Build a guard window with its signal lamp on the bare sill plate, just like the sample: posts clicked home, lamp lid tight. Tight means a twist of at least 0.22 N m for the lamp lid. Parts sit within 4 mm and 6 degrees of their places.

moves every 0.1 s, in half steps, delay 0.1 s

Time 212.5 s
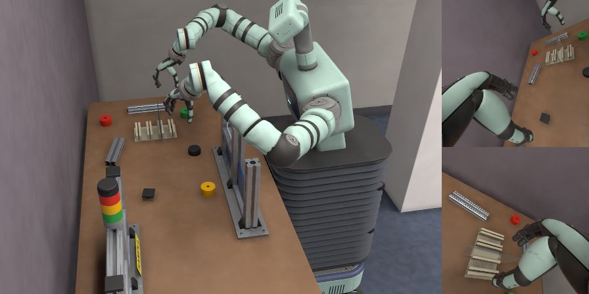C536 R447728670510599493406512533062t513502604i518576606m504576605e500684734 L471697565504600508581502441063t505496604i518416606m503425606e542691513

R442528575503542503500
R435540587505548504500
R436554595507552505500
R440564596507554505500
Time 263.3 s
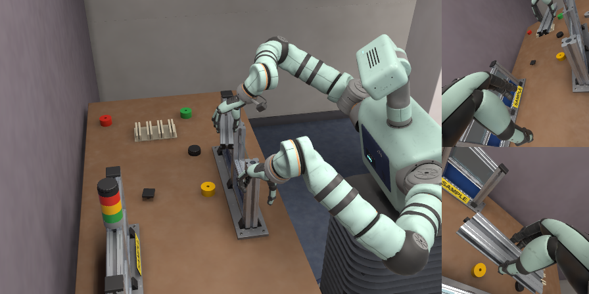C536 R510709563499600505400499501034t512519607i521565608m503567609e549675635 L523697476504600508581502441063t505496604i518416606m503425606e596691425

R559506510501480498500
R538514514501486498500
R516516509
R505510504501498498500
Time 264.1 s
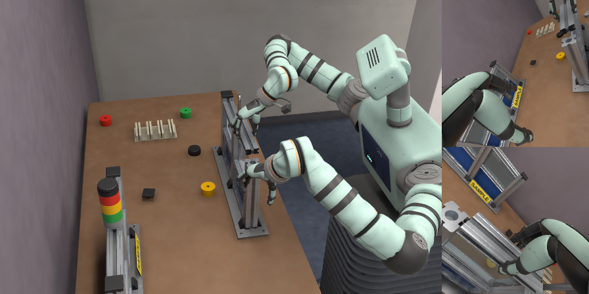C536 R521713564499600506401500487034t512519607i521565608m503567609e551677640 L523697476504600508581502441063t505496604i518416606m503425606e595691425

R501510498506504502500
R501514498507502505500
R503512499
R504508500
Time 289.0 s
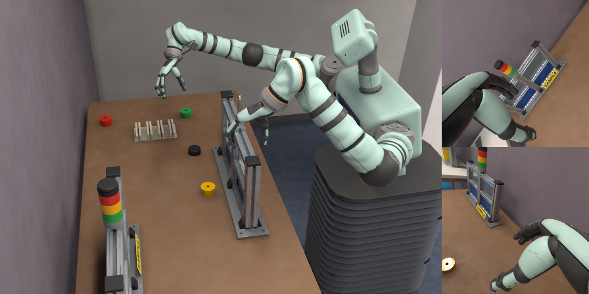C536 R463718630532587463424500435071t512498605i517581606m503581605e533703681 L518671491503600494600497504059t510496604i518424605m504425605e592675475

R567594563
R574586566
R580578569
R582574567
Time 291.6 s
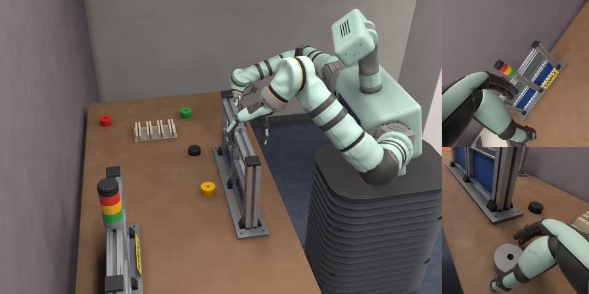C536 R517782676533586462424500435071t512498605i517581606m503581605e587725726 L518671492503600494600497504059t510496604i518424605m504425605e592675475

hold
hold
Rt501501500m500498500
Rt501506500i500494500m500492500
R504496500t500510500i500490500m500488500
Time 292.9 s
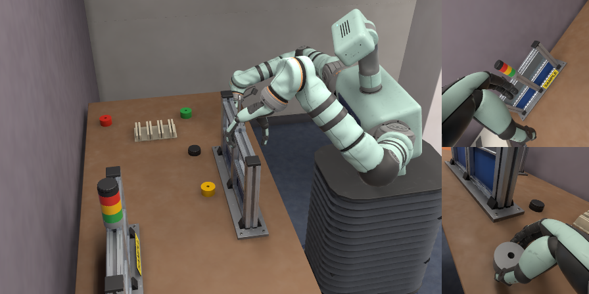C536 R517782676533587462424500435045t513509605i518567606m503566606e588725726 L518671492503600494600497504059t510496604i518424605m504425605e592675475

R492446494t501517497i500489498m501490498
R478438491
R460432481
R444428472t500517497
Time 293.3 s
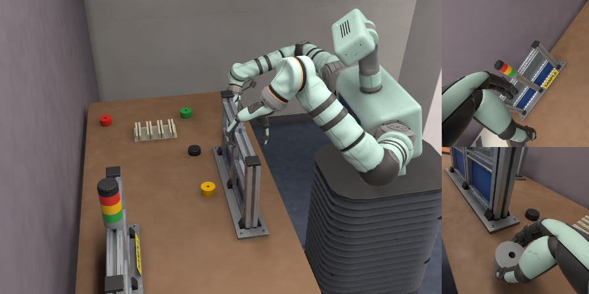C536 R514770674533587463424501435042t513511604i518565605m504565605e583718726 L518670492503600494600497504059t510496604i518424605m504425605e592675475

R432420465
R425412462500502500500
R426410455499506502500
R430412449499510502500
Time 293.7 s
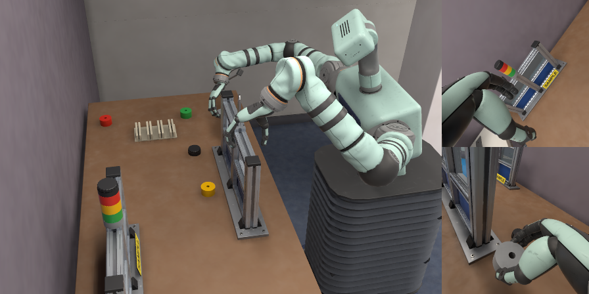C536 R498753666533586462424501435042t513511604i518565605m504565606e568716719 L518671492503600494600497504059t510496604i518424605m504425605e592675475

R437412445501512503500
R441412440501516503500
R446410434499518502500
R453408426499516502500
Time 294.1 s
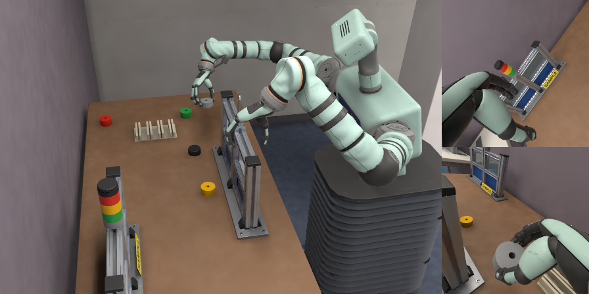C536 R483734653529587460418501443042t513511604i518565605m504565606e554712710 L518671492503600494600497504059t510496604i518424605m504425605e592675475

R466408421499516502500
R479406417499518502500
R494406413499516502500
R510410411499516502500
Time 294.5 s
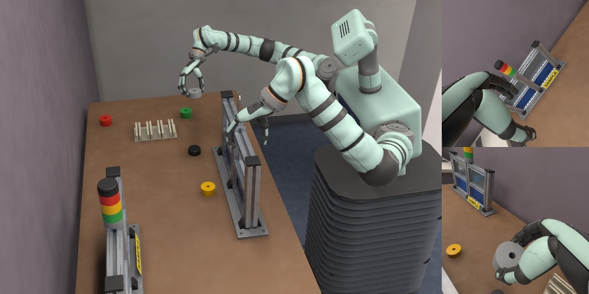C536 R476714636524587457411501454042t513511604i518565605m504565606e544703700 L518671491503600494600497504059t510496604i518424605m504425605e592675475

R526420407499518502500
R542428407499516502500
R558432409499516502500
R570434412499516502500
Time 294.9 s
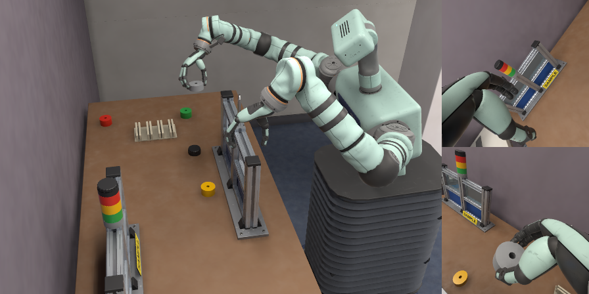C536 R482697615518587454406501465042t513511604i518565605m504565606e540693693 L518671491503600494600497504059t510496604i518424605m504425605e592675475

R580444419497516501500
R587454424498516499500
R585462434498514499500
R581468443498512499500
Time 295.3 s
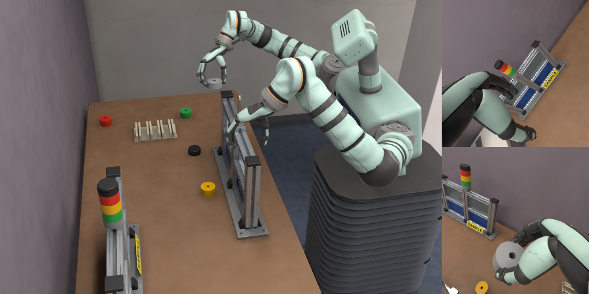C536 R500686597511587452403500477042t513511604i518565605m504565606e539682686 L518671491503600494600497504059t510496604i518424605m504425605e592675475

R569478455t502518497i499491499
R555488469501502498500
R535502484
R518514494
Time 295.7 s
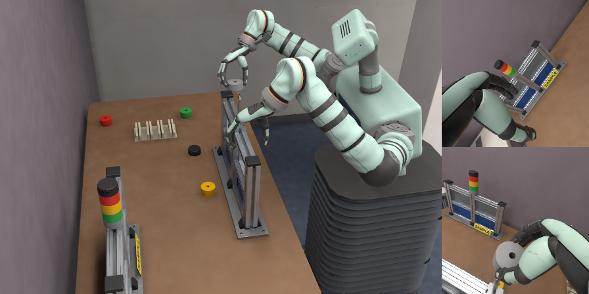C536 R513683588509587452402500482042t514511604i518565605m504565606e539676682 L518671491503600494600497504059t510496604i518424605m504425605e592675475

R507510499
R504502502
hold
hold
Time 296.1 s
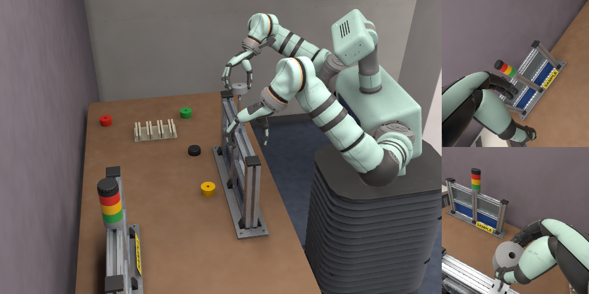C536 R515685588510587452402501482042t514511604i518565605m504565606e539677682 L518671491503600494600497504059t510496604i518424605m504425605e592675475

hold
R503498503506500502500
R503500503511500505500
R504502502514500504500
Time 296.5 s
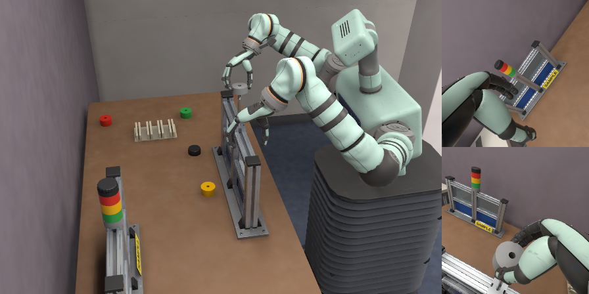C536 R515685588508589455402500482042t514511604i518565605m504565606e539676682 L518671491503600494600497504059t510496604i518424605m504425605e592675475

R504506502514500504500
R504506502509500504500
R502506501
R501506503
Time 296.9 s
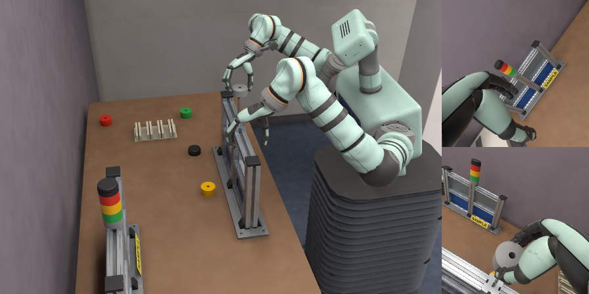C536 R515687588506592461402499482042t514511604i518565605m504565606e539674680 L518671491503600494600497504059t510496604i518424605m504425605e592675475

R503504503
R503504503
R502504501
R502506501
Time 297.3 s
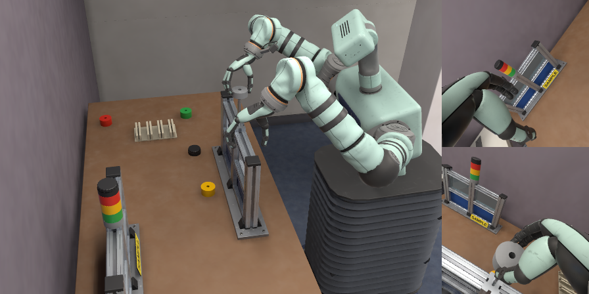C536 R515689588506592461402499482042t514511604i518565605m504565606e539675680 L518671491503600494600497504059t510496604i518424605m504425605e592675475

R502508501
hold
R503500503
hold
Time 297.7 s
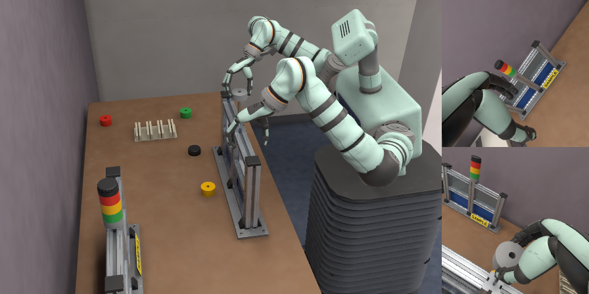C536 R515691588506592461402499482042t514511604i518565605m504565606e539676681 L518671491503600494600497504059t510496604i518424605m504425605e592675475

hold
hold
R502510501
R502532501
R502546501
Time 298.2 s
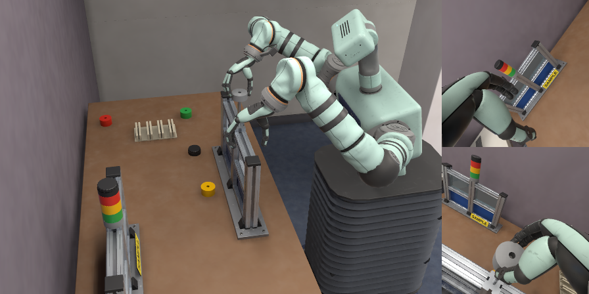C536 R515693588506592461402499482042t514511604i518565605m504565606e538678681 L518671491503600494600497504059t510496604i518424605m504425605e592675475

R501550503
R503552503
R504552502
R502552501
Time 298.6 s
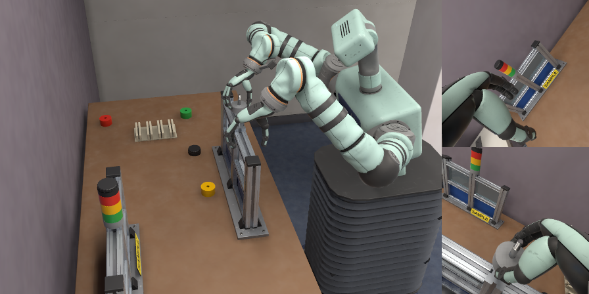C536 R515705588506592461402499482042t514511604i518565605m504565606e537684683 L518671491503600494600497504059t510496604i518424605m504425605e592675475

R502550501
R504540502
R504530502
R502516501
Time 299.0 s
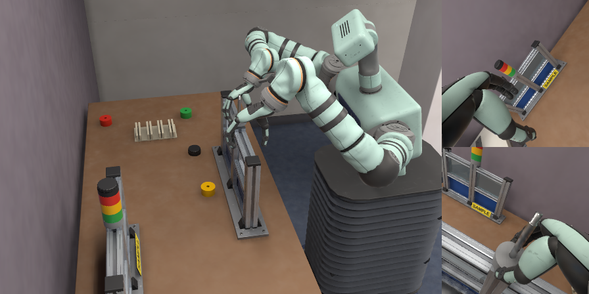C536 R515716588506592461402499482042t514511604i518565605m504565606e536689684 L518671491503600494600497504059t510496604i518424605m504425605e592675475

R502504501
hold
hold
Rt499509499i500498500m500499500
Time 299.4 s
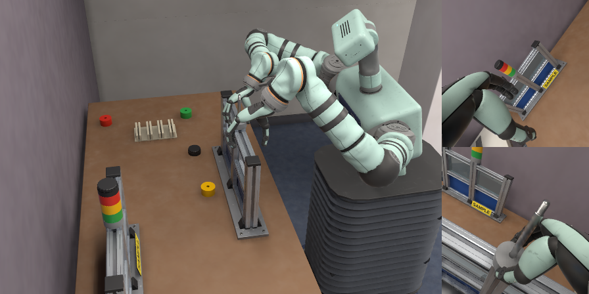C536 R515717588506592461402499482042t514511604i518565605m504565606e536689684 L518671491503600494600497504059t510496604i518424605m504425605e592675475

Rt496489500i500509500m500508501
Rt496488500i499509500m500509501
Rt496488500i499509500m501509501
Rt498490499i499508500m500507500
R503496503t498495499i500505500m500506499
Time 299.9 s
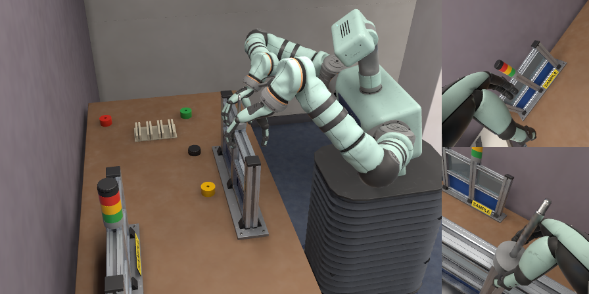C536 R515718588506592461402499482062t511500605i517574605m504574607e536690684 L518671491503600494600497504059t510496604i518424605m504425605e592675475

Rt499499500i500504500m499505499
Rt500502500
Rt500503500
hold
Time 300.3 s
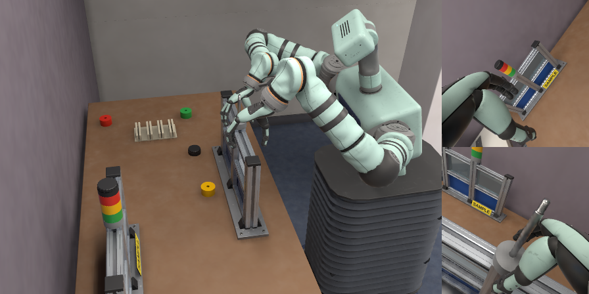C536 R515717588506592461402499482068t510499604i517579605m503580606e536690684 L518671491503600494600497504059t510496604i518424605m504425605e592675475

Rt500501500
hold
R501494503t503498501i500502500m500501500
R501480509t503498500
R500466515
R498460519t501500500
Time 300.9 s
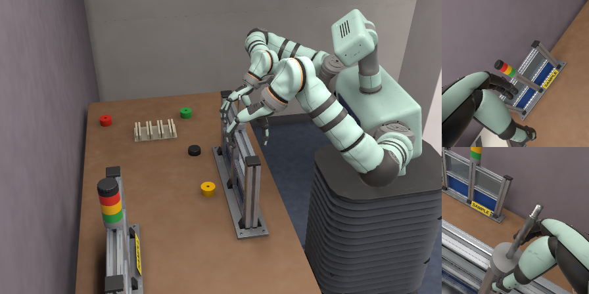C536 R515714590506592461402499482071t512497604i517581605m503581606e537688685 L518671491503600494600497504059t510496604i518424605m504425605e592675475

R493464521
R478480526
R460498533
R444510546
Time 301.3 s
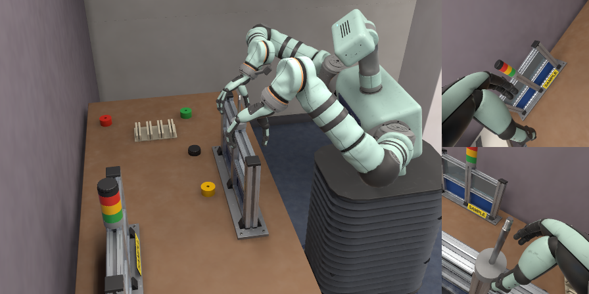C536 R509710595506592461402499482071t512497605i517581605m503581606e539687689 L518671491503600494600497504059t510496604i518424605m504425605e592675475

R429516559
R421522573
R419526583
R420534586
